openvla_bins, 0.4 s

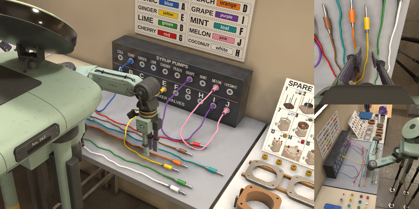R -28 162 1386, 2 87 49, -52 43 -74, 28. Base. Camera 923, 4 -85 -52

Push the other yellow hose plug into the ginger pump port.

172 132 97 114 145 115 60 128 128 128
